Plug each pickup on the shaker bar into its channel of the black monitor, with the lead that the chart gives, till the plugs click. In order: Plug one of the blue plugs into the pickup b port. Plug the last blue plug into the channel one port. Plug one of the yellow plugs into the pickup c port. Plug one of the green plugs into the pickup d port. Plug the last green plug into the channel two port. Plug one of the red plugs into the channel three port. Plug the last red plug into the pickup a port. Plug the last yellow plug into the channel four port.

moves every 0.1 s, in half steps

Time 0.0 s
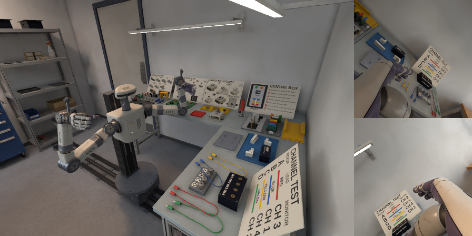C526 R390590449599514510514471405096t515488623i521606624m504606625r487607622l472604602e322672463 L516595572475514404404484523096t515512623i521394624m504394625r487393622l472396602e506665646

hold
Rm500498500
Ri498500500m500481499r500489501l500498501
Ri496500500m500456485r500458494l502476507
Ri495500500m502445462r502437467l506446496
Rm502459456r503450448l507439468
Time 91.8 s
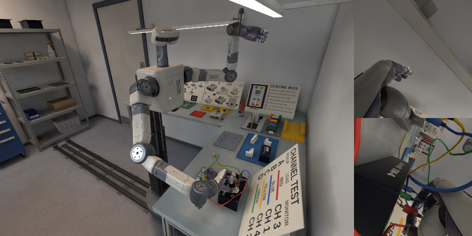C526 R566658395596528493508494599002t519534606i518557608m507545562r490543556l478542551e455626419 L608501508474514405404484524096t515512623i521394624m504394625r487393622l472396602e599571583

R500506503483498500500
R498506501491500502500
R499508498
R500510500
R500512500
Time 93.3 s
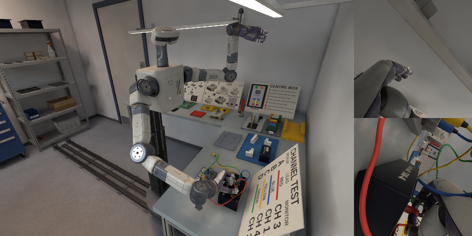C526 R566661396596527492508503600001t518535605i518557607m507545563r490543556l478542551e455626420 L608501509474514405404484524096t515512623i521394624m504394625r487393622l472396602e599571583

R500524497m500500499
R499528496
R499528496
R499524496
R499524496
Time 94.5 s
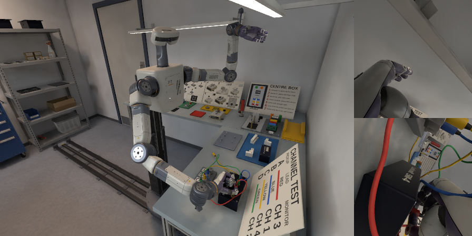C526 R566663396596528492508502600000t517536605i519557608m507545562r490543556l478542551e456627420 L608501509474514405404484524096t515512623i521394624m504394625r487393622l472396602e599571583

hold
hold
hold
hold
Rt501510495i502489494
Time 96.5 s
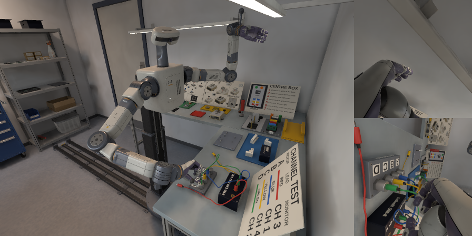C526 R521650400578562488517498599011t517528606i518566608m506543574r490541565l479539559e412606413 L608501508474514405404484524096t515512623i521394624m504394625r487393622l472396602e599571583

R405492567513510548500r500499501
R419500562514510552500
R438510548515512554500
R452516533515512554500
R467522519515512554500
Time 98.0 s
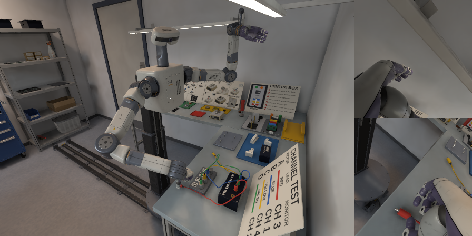C526 R499675417490599504541501591011t517528606i518566608m506543574r490540566l479539559e422606409 L608501508474514405404484524096t515512623i521394624m504394625r487393622l472396602e599571583

hold
hold
R502506499
R500512500
R501520502
R501526502502502499500
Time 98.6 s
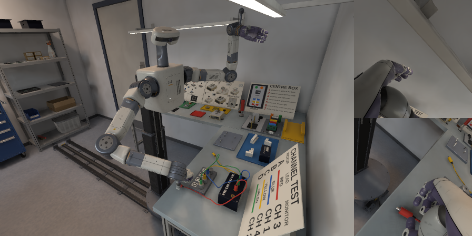C526 R499677416490599504540501591011t517528606i518566608m506543574r490540566l479539559e422607409 L608501508474514405404484524096t515512623i521394624m504394625r487393622l472396602e599571583

R501528502
R500526500
R500520500
R500514500
hold
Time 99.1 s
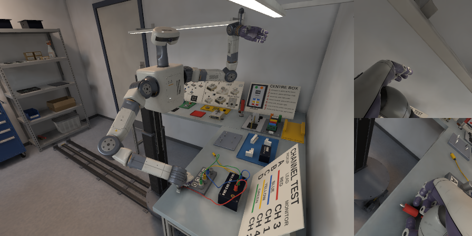C526 R499683417491599504541500591011t517528606i518566608m506543574r490540566l479539559e423610410 L608501508474514405404484524096t515512623i521394624m504394625r487393622l472396602e599571583

hold
hold
R498504501t500505500i500495500
R498508501
R496510501i500495500
Ri500496501
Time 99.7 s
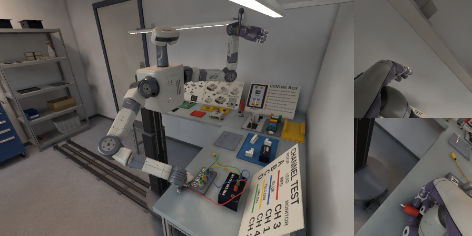C526 R499683417491600504541500591005t517532606i518562607m506543574r490540566l479539559e423610411 L608501509474514405404484524096t515512623i521394624m504394625r487393622l472396602e599571583

R497508500i500496501
Rt500502501i500496501
R491506502503500508500t500499500i500499500
R478506507507500520500t500501499i500498499m500500499r500500499l500500499
R469506513511500529500t501503498i501496498m500500497r500500497l500500497
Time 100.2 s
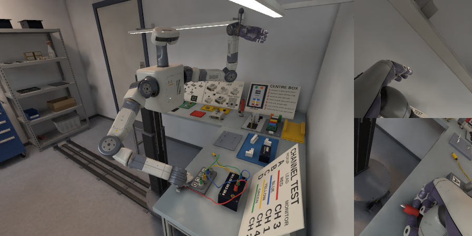C526 R498683417488599506541500591003t517533606i518559607m506543574r490540566l479539559e424610410 L608501509474514405404484524096t515512623i521394624m504394625r487393622l472396602e599571583

R471504511513500531500t502505498
R480502507511500524500t501505498i501495498m500500497r500500497l501500497
R491502504506500515500m500500497r500500497l501501498
Rt500505499m500500497l501501498
Rm500500497r500500497l500500498
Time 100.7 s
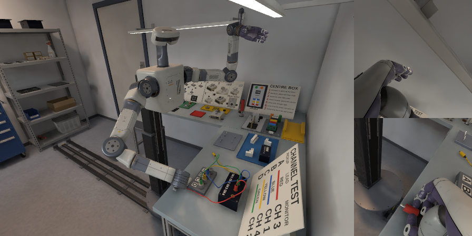C526 R493683419471595513541500591001t518534605i519558607m506543569r490540561l479540555e428611410 L608501508474514405404484524096t515512623i521394624m504394625r487393622l472396602e599571583

hold
R500500500t501506497i501493497m500500497r500501497l500500498
R500492500499500498500t502511495i502489495
R500476500498502497500t501512494i502488494m500501498l500501499
R500450500494504492500t501513493i502487493m500501498r499501499l500501499
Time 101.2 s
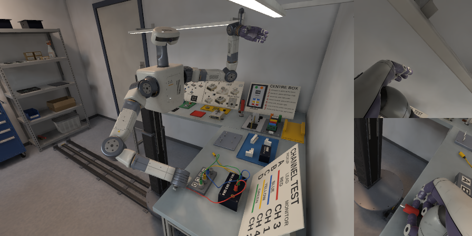C526 R493682419471595513541501591001t518534605i519558607m506543565r490541558l479540552e426610409 L608501508474514405404484524096t515512623i521394624m504394625r487393622l472396602e599571583

R504426502489506486500t502514493
R510404503483508480500m500501499r500501499l500501499
R514394505481510477500t503513494r500501499
R515390507480512473500
R518388507479512471500
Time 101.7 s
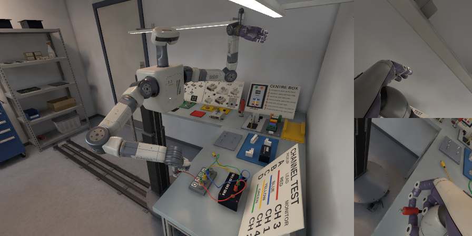C526 R496658420488599500549506587000t516536605i525556607m506545563r490542556l478542551e414594406 L608501508474514405404484524096t515512623i521394624m504394625r487393622l472396602e599571583

R523392511475514469500
R532396513472516466500t505513493i496488492r500501499
R544408520470516463500
R555424524470516460500
R564444530470516460500
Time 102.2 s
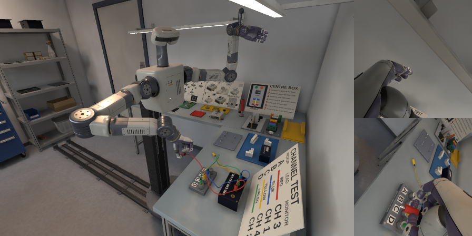C526 R506635423515596475562511578001t518535606i520557607m506545563r490543556l478542551e407573404 L608501509474514405404484524096t515512623i521394624m504394625r487393622l472396602e599571583

R572460534470516460500i501488493
R579478536468516459500
R585492537468516459500
R586504536466518458500t503513493i498487492e562686554
R580514531469518461500e555694588
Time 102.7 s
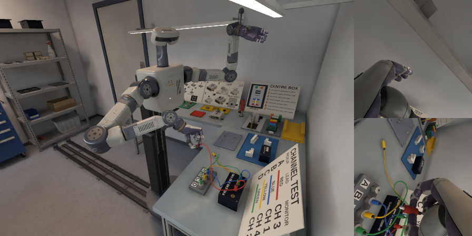C526 R526629430539576448575507566001t518535605i523557607m506545563r490543556l478542551e416600408 L608501508474514405404484524096t515512623i521394624m504394625r487393622l472396602e599571583

R553520521477514472500e533650595
R528522511484508482500e513596582
R520516510489502488500e507596604
R518516507492502489500e514624664
R514518502493504490500e526626714
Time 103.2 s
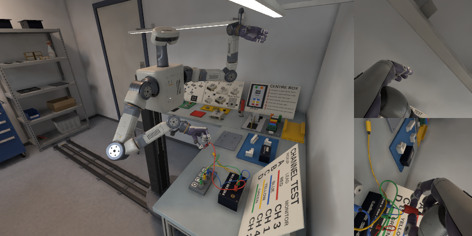C526 R536631433547561436579502561001t518535605i523557607m506545563r490543556l478542551e422632435 L608501508474514405404484524096t515512623i521394624m504394625r487393622l472396602e599571583

R511522502492506493500t504514493i498487492e542600735
R510522503492506493500e554564728
R511522504492506493500e554532694
R511526502491506492500e540508652
R517556500487508485500e497490607
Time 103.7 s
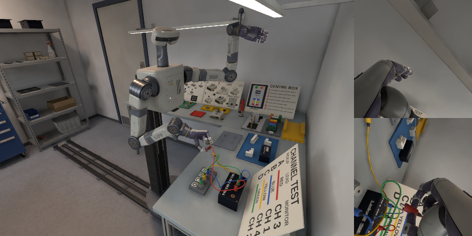C526 R539637433548553430582500557001t520535606i521557607m506545563r490543556l478542551e433646484 L608501509474514405404484524096t515512623i521394624m504394625r487393622l472396602e599571583

R520590497482510479500e468482578
R518604497481510477500e457482546
R512590496482508479500
R508566497487506485500
R506546498491504492500
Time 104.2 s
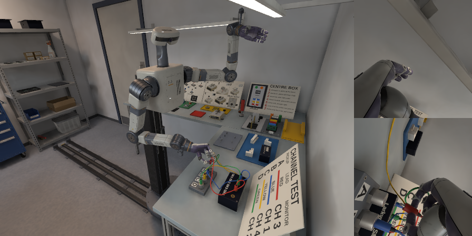C526 R542657432549535420586494551001t520535606i521557607m506545563r490543556l478542551e426643494 L608501509474514405404484524096t515512623i521394624m504394625r487393622l472396602e599571583

R504522499496502495500
hold
hold
hold
hold
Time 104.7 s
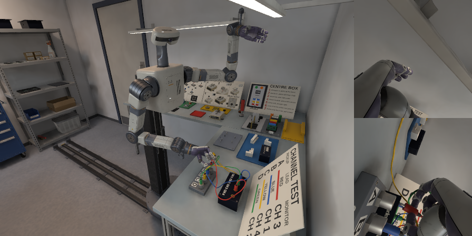C526 R543660432549532419586493550001t520535606i521557607m506545563r490543556l478542551e426643494 L608501508474514405404484524096t515512623i521394624m504394625r487393622l472396602e599571583

hold
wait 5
R502502496500500503500e508502504
R504506492496498505500e514502505
R505508494e514502505
R503510498e508500504
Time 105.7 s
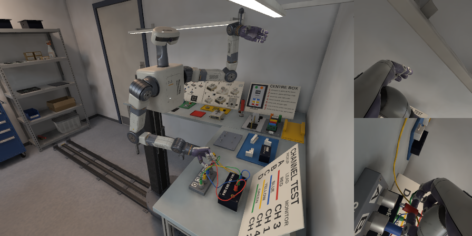C526 R544661430549532419586496551001t520535606i521557607m506545563r490543556l478542551e428643494 L608501508474514405404484524096t515512623i521394624m504394625r487393622l472396602e599571583

R502512499t499514493i500487493e504500502
R500514500e499500498
R498512504e496500501
R496508508e494498505
R493506510e493496508
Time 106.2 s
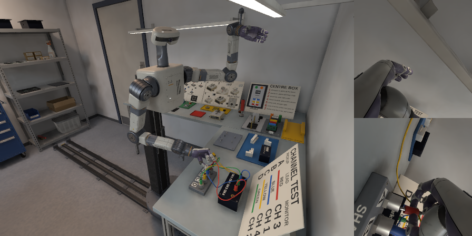C526 R543663431549532419586496551000t516536605i522557608m506545563r490543556l478542551e428643495 L608501508474514405404484524096t515512623i521394624m504394625r487393622l472396602e599571583

R493506510e492496506
R496506508e495498504
Re497500500
hold
hold
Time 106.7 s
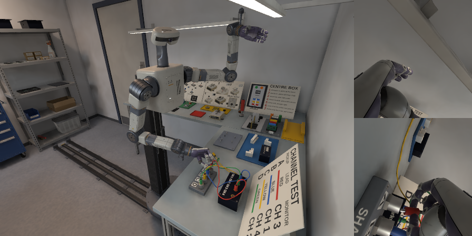C526 R543663432549532419586496551000t514536605i522557608m506545563r490543556l478542551e427643496 L608501508474514405404484524096t515512623i521394624m504394625r487393622l472396602e599571583

R498500501
R498494501t505511495i499488493
R498488501
R500484500t504511495i499489493
R500486500t503511495e501500502
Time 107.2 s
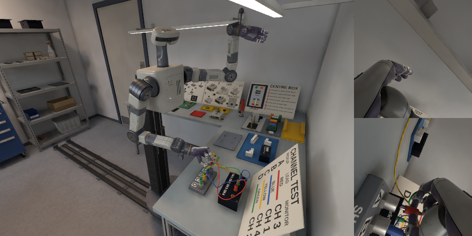C526 R543661432549532419586496551001t516535606i520557608m506545563r490543556l478542551e427643497 L608501508474514405404484524096t515512623i521394624m504394625r487393622l472396602e599571583

R502488499t503510495i500489494e500500497
Re499500496
Rt502511495
Rt501511495
hold
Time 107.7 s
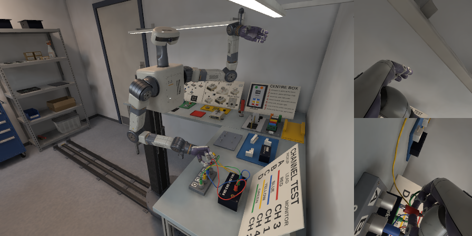C526 R543660432549533419586496551001t516535606i518557608m506545563r490543556l478542551e427643496 L608501508474514405404484524096t515512623i521394624m504394625r487393622l472396602e599571583

hold
R502502499
R502504496502502499500
R502504493502502496500e504502499
R505504494504502495500e504502499
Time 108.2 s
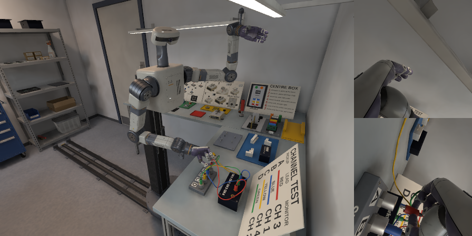C526 R543661431549532419586494550001t516535606i518557608m506545563r490543556l478542551e427643496 L608501508474514405404484524096t515512623i521394624m504394625r487393622l472396602e599571583

R504506495e502502496
R502508496e499500496
R499512498e497500492
R500514500e495500494
R498512504e495500496
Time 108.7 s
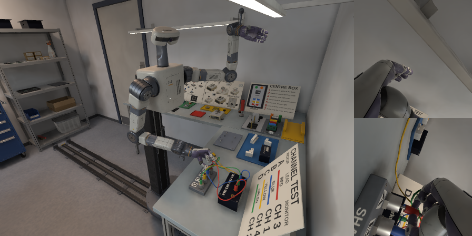C526 R544663431549533419586493550001t516535606i518557608m506545563r490543556l478542551e427643495 L608501508474514405404484524096t515512623i521394624m504394625r487393622l472396602e599571583

R498508507e494498502
R494508509e491496504
R492508509e491496504
Re492498503
hold
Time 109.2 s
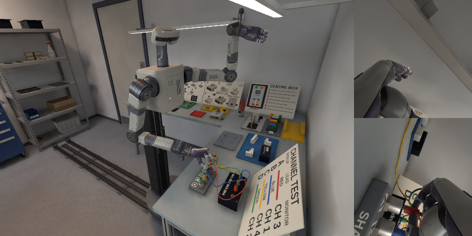C526 R543663432549532419586492550001t516535606i518558608m506545563r490543556l478542551e426643496 L608501509474514405404484524096t515512623i521394624m504394625r487393622l472396602e599571583

R498506501
hold
hold
R496510501t504516491i504483489r500500501
R496516501t505521488i505480486
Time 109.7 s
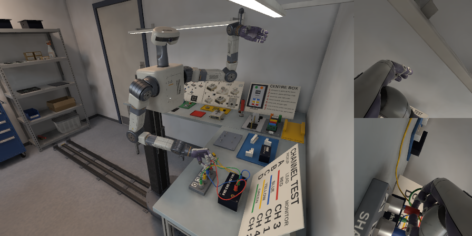C526 R543664432549532419586492550001t516535606i518558608m506545563r490543556l478542551e426643496 L608501509474514405404484524096t515512623i521394624m504394625r487393622l472396602e599571583

R496522501
R496524498i505479485r499501499
R496526498501498502500
R496528498
R496524498
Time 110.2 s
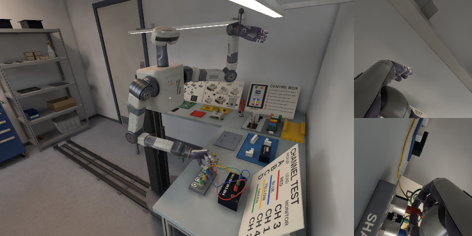C526 R543666432550531419586491550000t515536605i518558608m506545563r489543556l478542551e425643493 L608501509474514405404484524096t515512623i521394624m504394625r487393622l472396602e599571583

R496524498
R496524498
hold
hold
R497506500
R497494500
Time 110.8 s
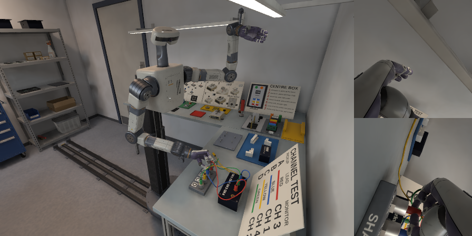C526 R543666432550532419586491550000t514537605i518558608m506545563r489543556l478542551e425643493 L608501509474514405404484524096t515512623i521394624m504394625r487393622l472396602e599571583

R497492500
R497494500
hold
hold
Rt502511495i503489494
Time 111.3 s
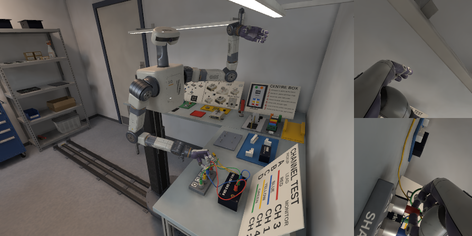C526 R543665432550533420586493550000t516536606i518558608m506545563r489543556l478542551e426643494 L608501508474514405404484524096t515512623i521394624m504394625r487393622l472396602e599571583

R498498501t499500500i500499500
Rt500498500i499502500
R497502502t499496501i496503499
R497500502t500493499i498507498m500499503r500499502l500499501
R495498506t501493500i499507498m500499506r500498505l501497503
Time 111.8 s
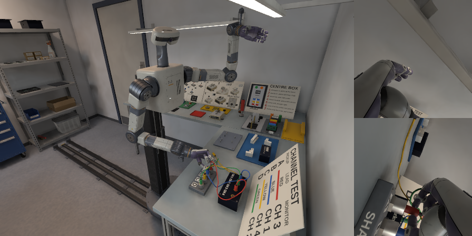C526 R542665432550532420586492550006t516533606i518562609m506545563r489543556l478542551e425643495 L608501508474514405404484524096t515512623i521394624m504394625r487393622l472396602e599571583

R490494517501500502500t501497500i499504499m500500506r500499504l501498505
R484488529505498504500m500500506r501497504l501499503
R487474532516488508500t501501500i500499500m500500505r501498504l500500502
R491462532527478517500m500499504l500500502
R498454524535470521500m500500502r500500502e513514463
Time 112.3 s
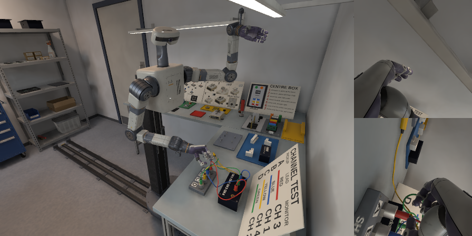C526 R540661439553543427583492556012t517528606i517566607m506544573r491540563l478539556e424641498 L608501509474514405404484524096t515512623i521394624m504394625r487393622l472396602e599571583

R503454520539470523500m500500501r500500502l500500502e520522426
R508460521543474525500e524524395
R513466528546480528500l501500502e534522388
R517476537547488530500r499501501e545516400
R523486545547496530500e556512414
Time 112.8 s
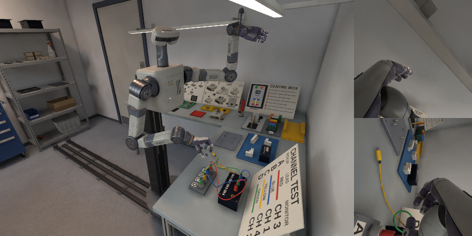C526 R542653447552575459573486567011t518529606i517566607m506543574r490540565l479539559e430646477 L608501508474514405404484524096t515512623i521394624m504394625r487393622l472396602e599571583

R528498551548506532500e560510436
R529506556545512531500e562506449
R530512557542516534500e560504460
R530516557542520534500e559502469
R532522556539522533500e557498476
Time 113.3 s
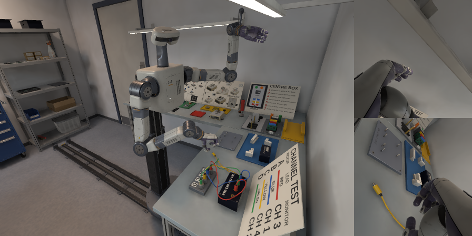C526 R548655461526596488584484552011t518529606i517566607m506543574r490540566l479539559e445648465 L608501508474514405404484524096t515512623i521394624m504394625r487393622l472396602e599571583

R530528557539522533500e552498476
R530538557539522533500e546496478
R528546551539524533500e540498498
R522560541537522530500e531500519
R517570533532518526500
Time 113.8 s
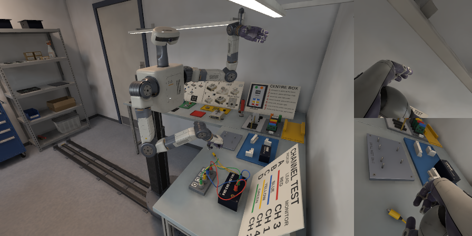C526 R554665475499598518595495531011t518529606i517566607m506543574r490540566l479539559e456647462 L608501508474514405404484524096t515512623i521394624m504394625r487393622l472396602e599571583

R510562520523512518500
R506544511513508511500
R502522506505504504500
hold
R500500500500500500500
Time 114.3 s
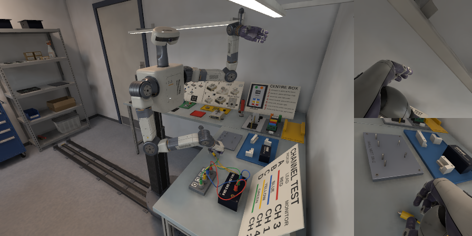C526 R555675479492595530597500525011t518529606i517566607m506543574r490540566l479539559e458648466 L608501508474514405404484524096t515512623i521394624m504394625r487393622l472396602e599571583

hold
hold
R500506500
R500514500
R500522500
R500526500
